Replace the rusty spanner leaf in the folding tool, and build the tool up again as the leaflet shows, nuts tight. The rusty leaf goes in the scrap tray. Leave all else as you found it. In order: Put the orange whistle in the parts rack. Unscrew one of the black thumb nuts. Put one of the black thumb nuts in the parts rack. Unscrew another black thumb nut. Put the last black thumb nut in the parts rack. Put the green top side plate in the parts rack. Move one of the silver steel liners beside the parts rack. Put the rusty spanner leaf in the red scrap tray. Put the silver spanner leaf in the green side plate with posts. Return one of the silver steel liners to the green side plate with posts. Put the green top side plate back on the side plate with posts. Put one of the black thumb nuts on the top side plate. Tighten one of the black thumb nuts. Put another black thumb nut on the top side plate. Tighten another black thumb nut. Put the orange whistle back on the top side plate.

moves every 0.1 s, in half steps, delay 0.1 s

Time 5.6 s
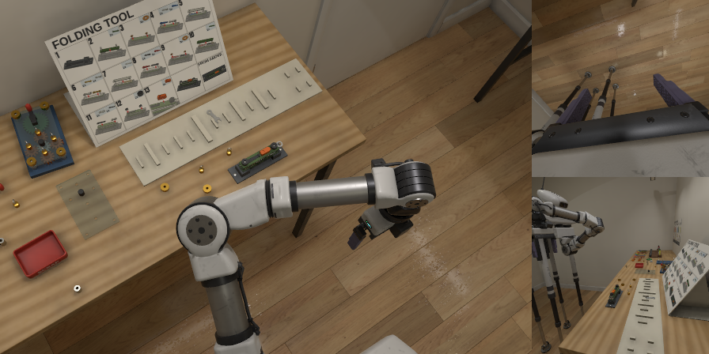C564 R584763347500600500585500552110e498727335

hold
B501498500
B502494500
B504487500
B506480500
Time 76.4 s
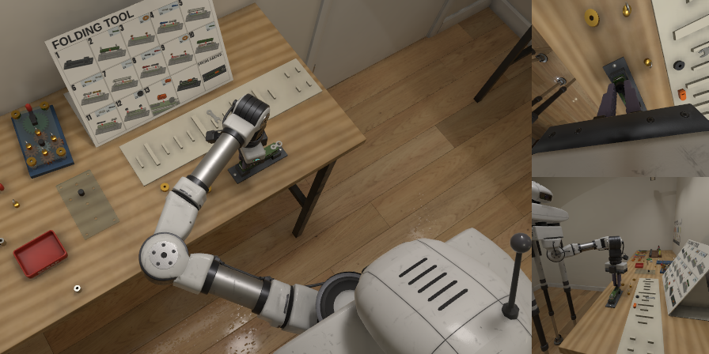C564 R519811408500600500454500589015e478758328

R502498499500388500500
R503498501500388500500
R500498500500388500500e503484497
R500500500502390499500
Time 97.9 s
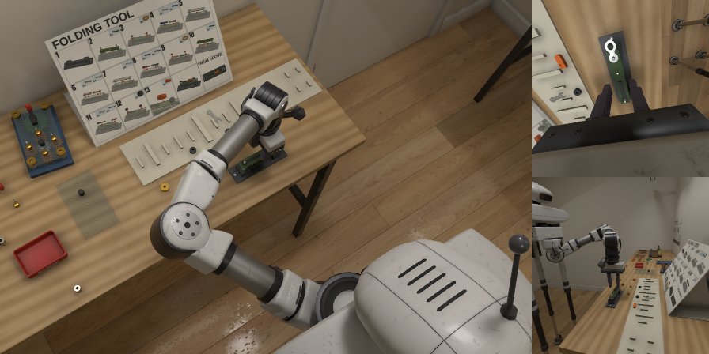C564 R528807415500600500555500417031e486738335

R501522502
R500528500
R500526500
R500518500500498500500
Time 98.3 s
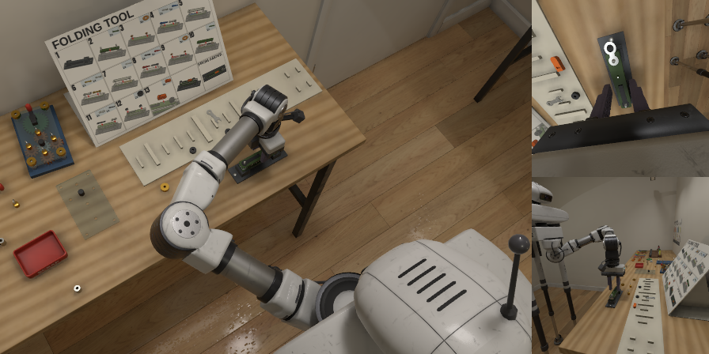C564 R528811416500600500555500416031e485740336

hold
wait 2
R500500500500500500495
hold
hold
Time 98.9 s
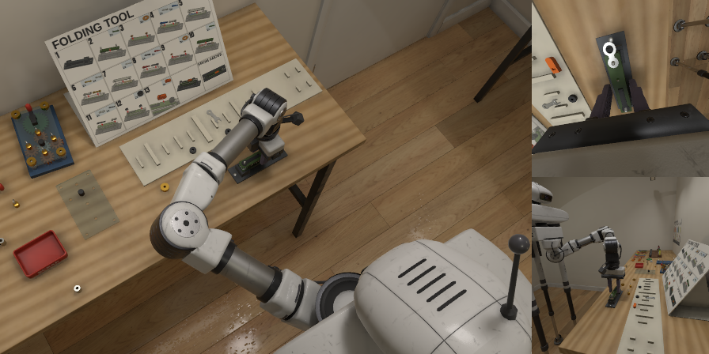C564 R528813416500600500556500417031e485741337

hold
R500500500500500500495
hold
R500500500500500500495
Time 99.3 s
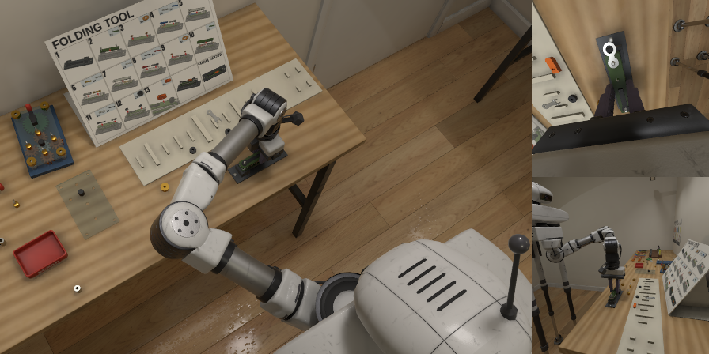C564 R528814416500600500556500417022e485741337

hold
R500500500500500500495
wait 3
R498496501
R497490499
R499484498
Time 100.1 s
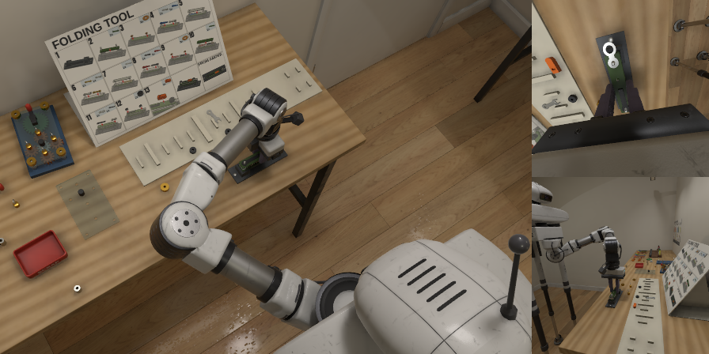C564 R528813416500600500556500417021e485741336

R501482497e499498496
R500484500
R500488500
R501492502
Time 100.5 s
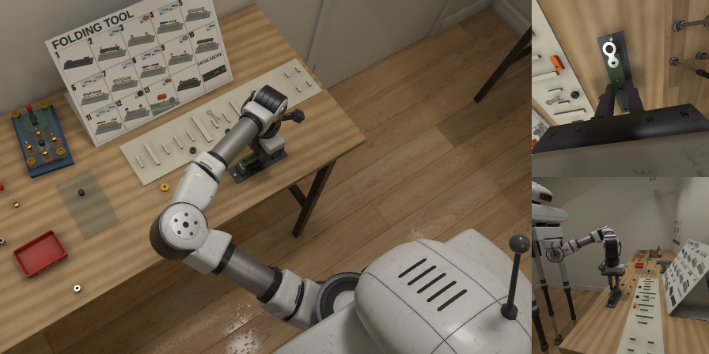C564 R528810415500600500556500417021e485740336

hold
hold
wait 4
R494500500
R486500503
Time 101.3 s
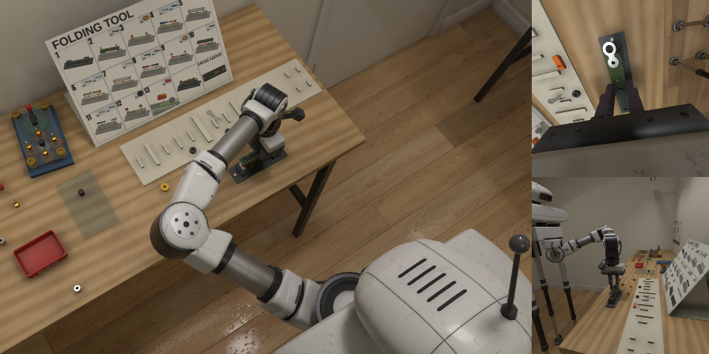C564 R528809416500600500556500417021e485740336

R477502507
R467504509
R451504513
R439504515
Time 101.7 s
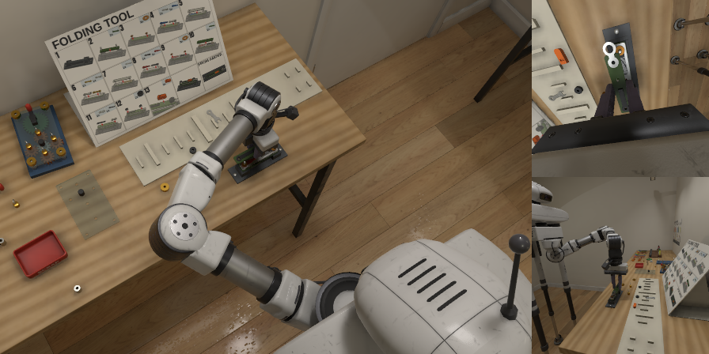C564 R524809417500600500556500417021e485741335

R436504517
R434504518
R428504520
R425506523
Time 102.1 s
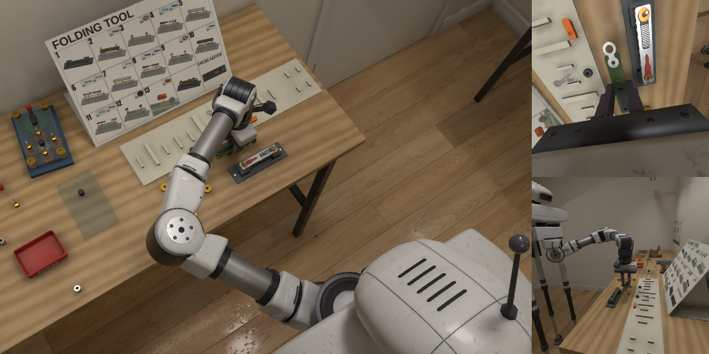C564 R510810420500600499556499417021e483743334

R428506524
R430504523
R430502519
R434502518
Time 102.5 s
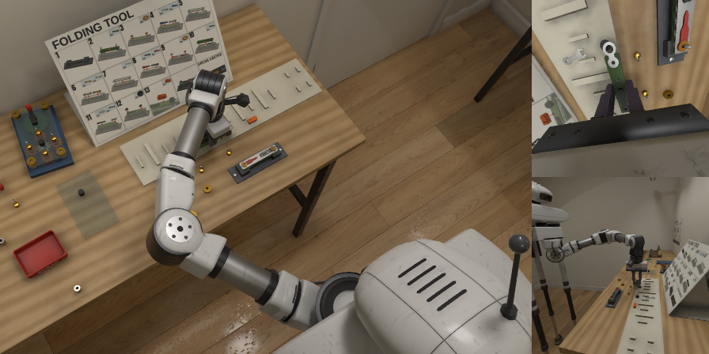C564 R492811426500600499556499417021e483747336

R444504516
R456506515
R470514510
R482524503
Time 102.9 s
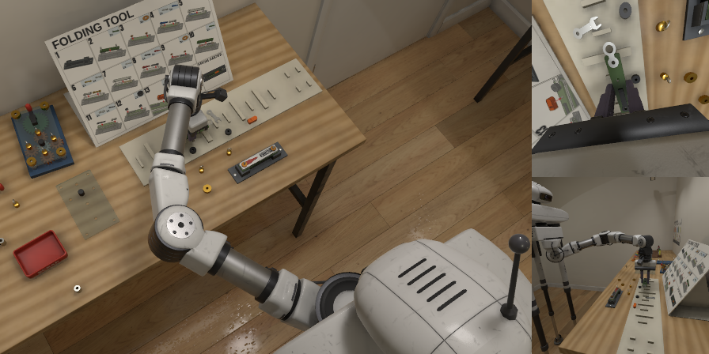C564 R482812429500600499556499417021e483749338

R492530501
R499530503
R501522502
R502514499
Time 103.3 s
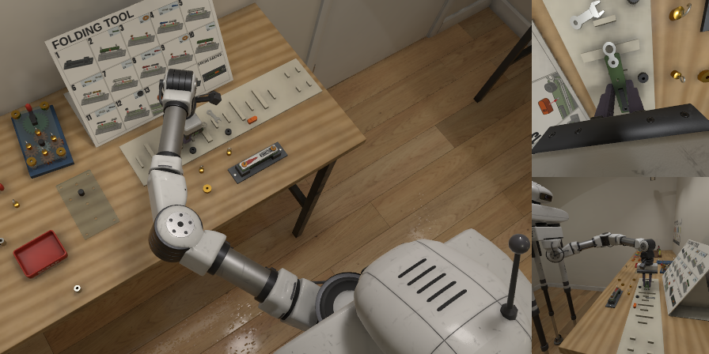C564 R479818430500600500556500417021e483752339

hold
R500502500
hold
hold
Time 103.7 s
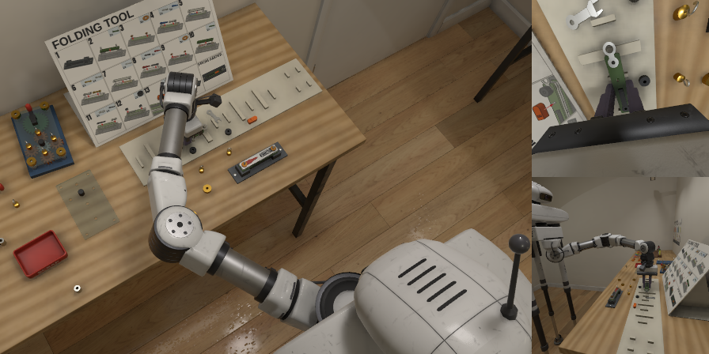C564 R479820430500600500556500417021e483753339

R500500500500500500515
R500500500500500500510
hold
hold
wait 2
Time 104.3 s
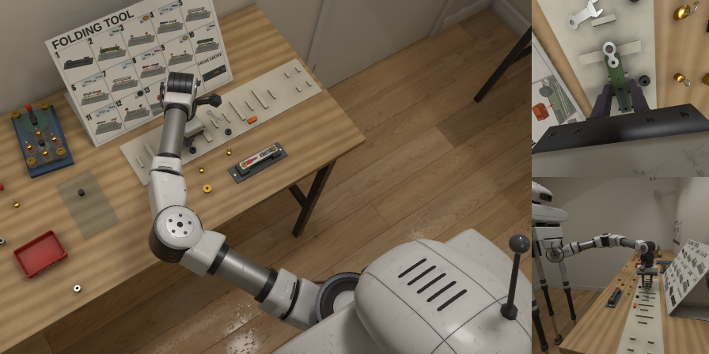C564 R479820430500600500556500417031e483753339

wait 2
R500490500
R502478499500500500503
R510468498
R524462495
R543466489500500500495
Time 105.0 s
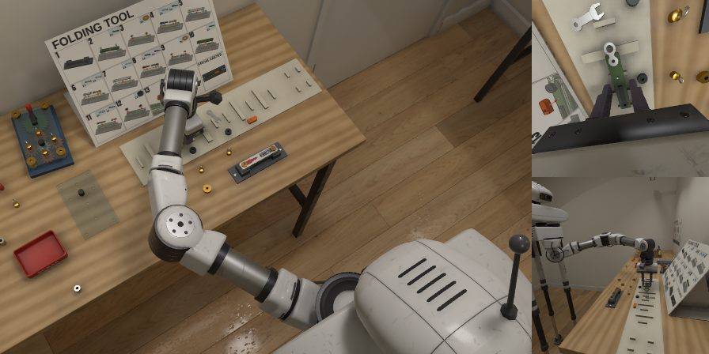C564 R481815429500600500556500417034e483750338

R562474482
R582482474
R598486470499500498505e499484486
R603488468
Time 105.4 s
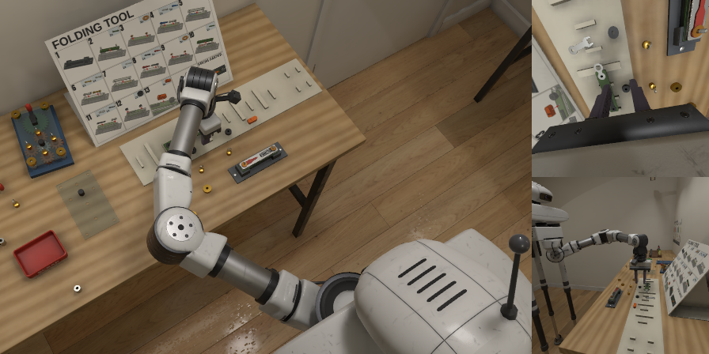C564 R493810426500600500556500417029e483745335

R600488469
R596486471
R591486475
R574490479
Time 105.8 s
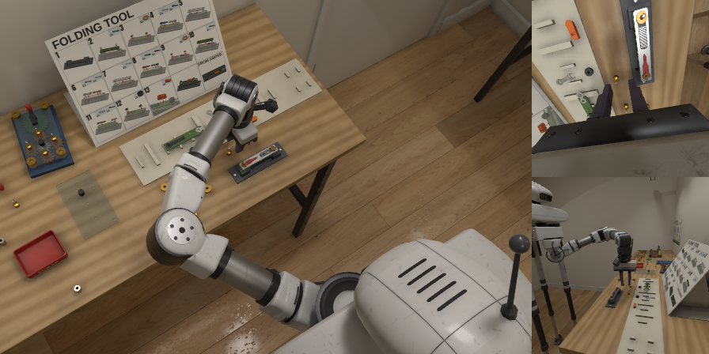C564 R515807419500600500556500417029e484741334

R554494485500502500500
R533502491
R517508495
hold
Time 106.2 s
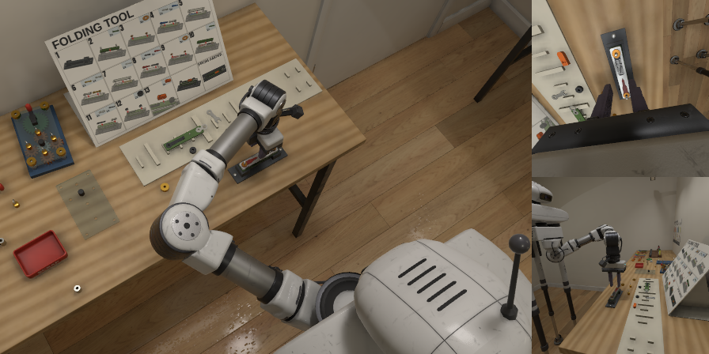C564 R527806416500600500555500417029e486738335

R502502499
hold
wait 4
R501508502
R501518502
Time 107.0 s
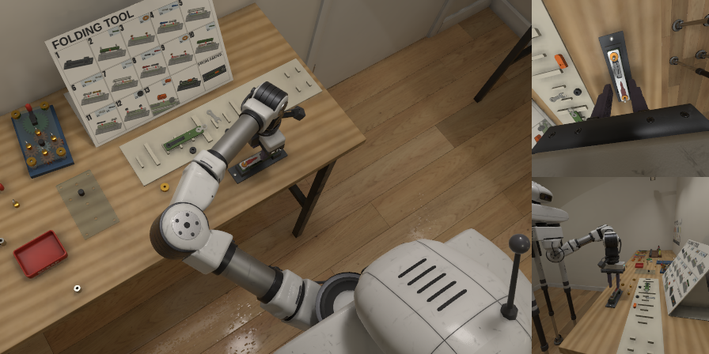C564 R528807415500600500555500417029e486738335

R498528501
R498534501
R500528500
R500520500
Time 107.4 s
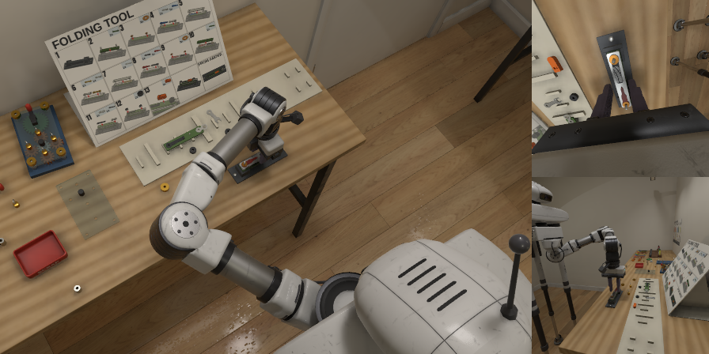C564 R528813416500600500555500416029e485741336

R500510500
hold
hold
R500498500
R500496500
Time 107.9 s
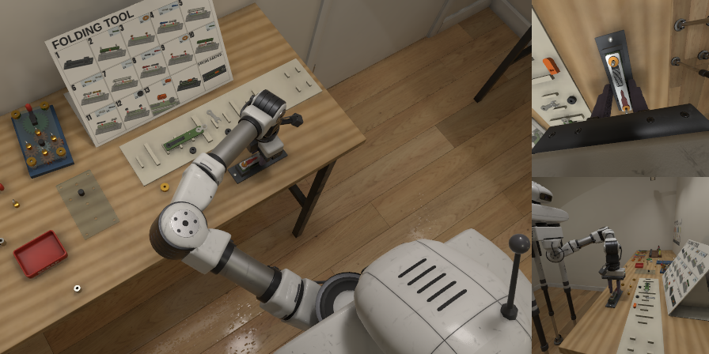C564 R528815416500600500555500417029e485742337

hold
hold
hold
R500500500500498500495
hold
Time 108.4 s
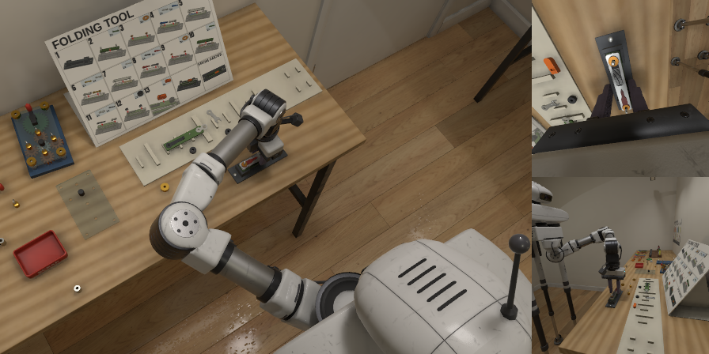C564 R528815416500600500555500417029e485742337

R500500500500500500500
hold
hold
hold
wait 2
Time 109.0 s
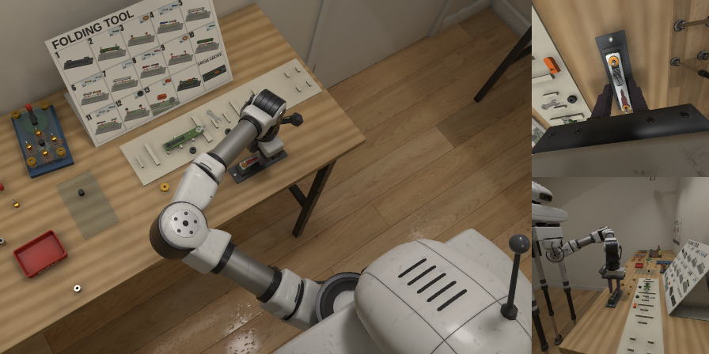C564 R528815416500600500556500417026e485742337

R500500500500500500495
hold
R500500500500500500495
hold
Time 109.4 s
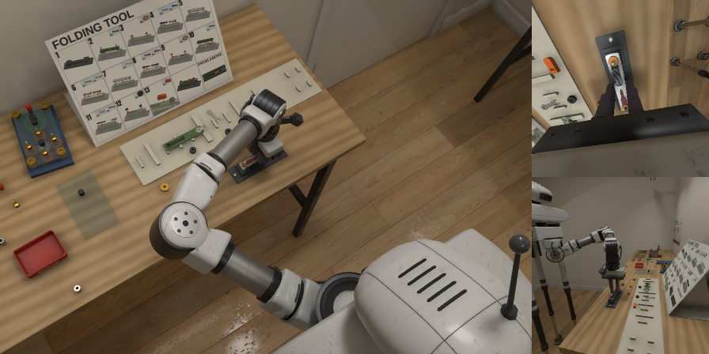C564 R528815416500600500556500417019e485742337

R500500500500500500495
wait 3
R499496498
R499492498
R499488498
R499484498
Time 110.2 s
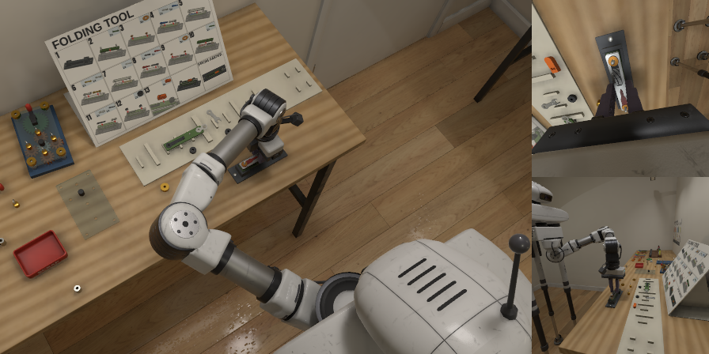C564 R528813415500600500556500417019e485741336

R499480498
R500478500500500500505
R500482500500500500505
R499488503
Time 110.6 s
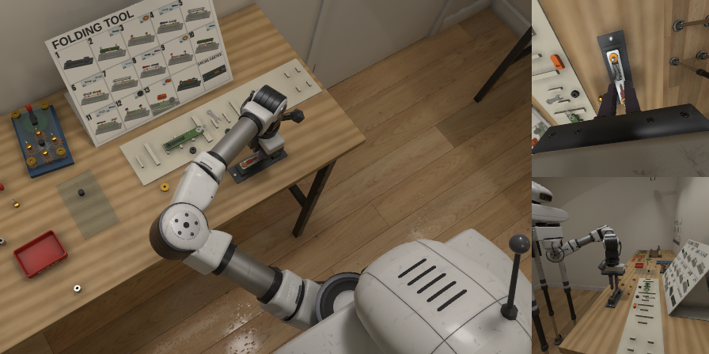C564 R528809415500600500556500417014e485739335

hold
R500500500500500500497
hold
R500500500500500500497
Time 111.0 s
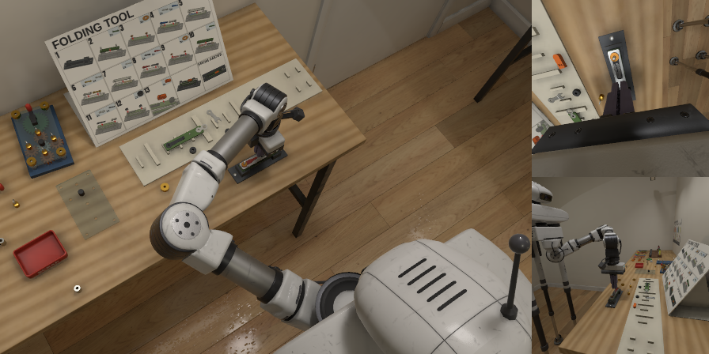C564 R528808415500600500556500417002e486739335

hold
hold
hold
R500500500500500500529
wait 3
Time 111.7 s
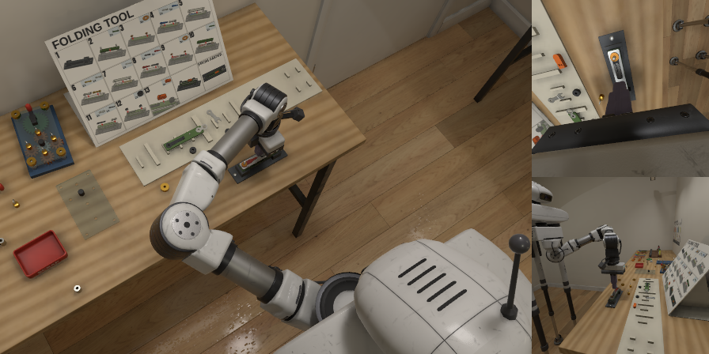C564 R528808415500600500556500417000e486739335

hold
hold
hold
hold
R500504500
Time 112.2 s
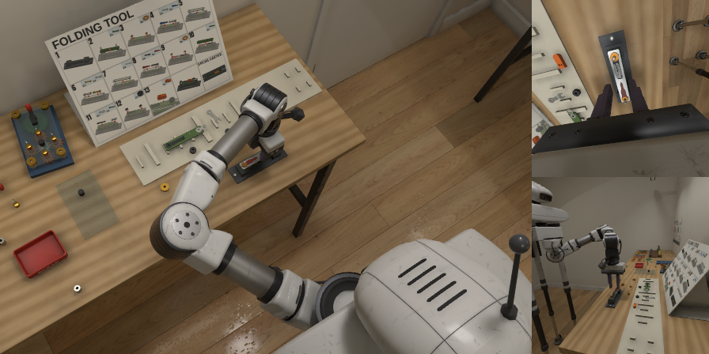C564 R528808415500600500556500417029e486739335

R500510500
R502518499
R500526500e495518504
R500526500
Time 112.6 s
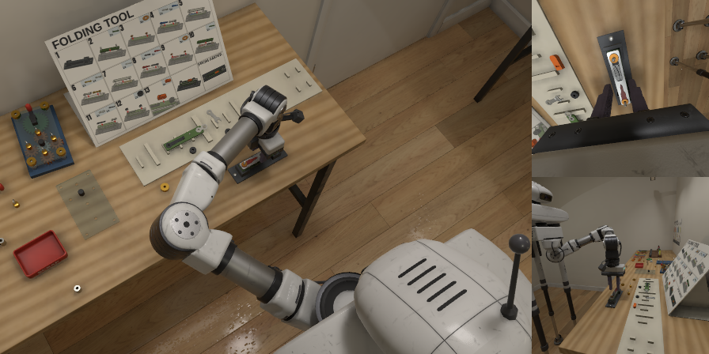C564 R528811415500600500556500417029e485739336

R500518500
R500510500
hold
hold
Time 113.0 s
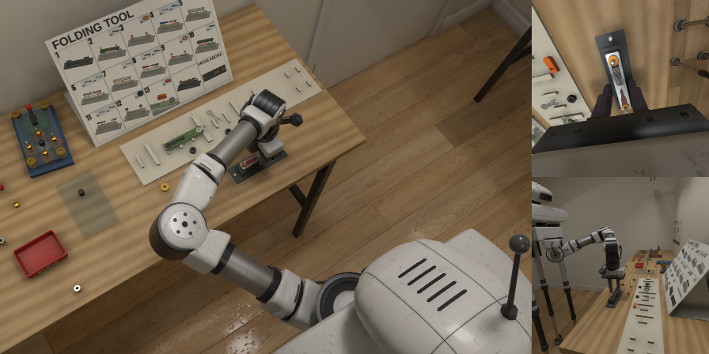C564 R528815415500600500556500417029e485742336

hold
hold
hold
R500502500
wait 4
R500500500500500500495
hold
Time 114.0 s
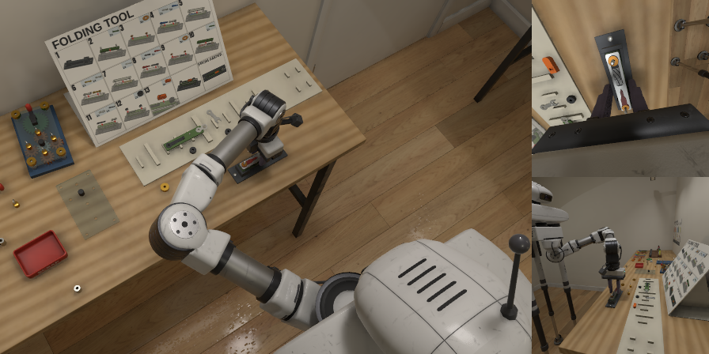C564 R528815415500600500556500417029e485742336

hold
R500500500500500500495
hold
R500500500500500500495
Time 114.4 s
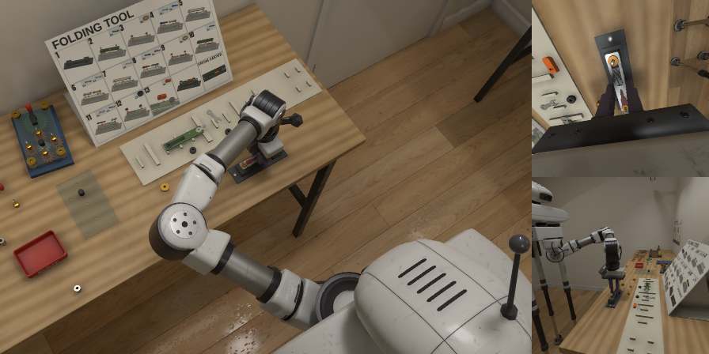C564 R528815415500600500556500417020e485742336

hold
R500500500500500500495
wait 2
R501496502
R501492502
R500488500
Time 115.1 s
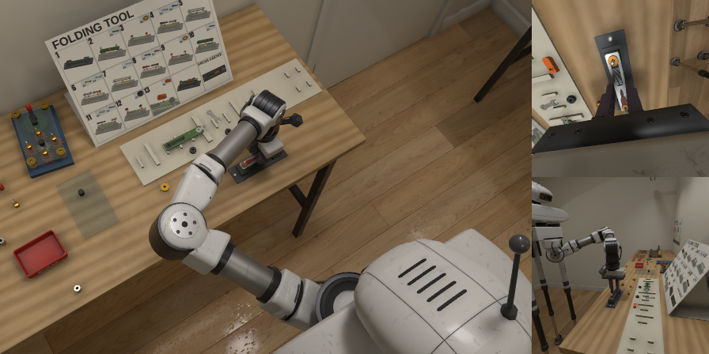C564 R528814415500600500556500417019e485742337

R500486500
R500482500
R502478499
R502482499
